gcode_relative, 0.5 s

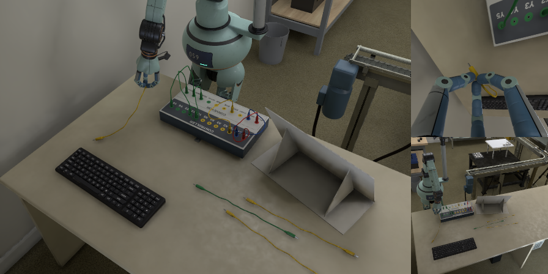R 453 -3 188, 9 -18 -98, 71 70 -6, 6, tips 0 -17 147, 8 -1 141, -7 -3 140. Base. Camera 1336 882 1147, -58 -39 -71, -56 83 0

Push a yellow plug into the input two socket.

G91 G1 X-29.3 Y124.2 Z-0.8 A16.0 B-18.3 C7.6 S7.3
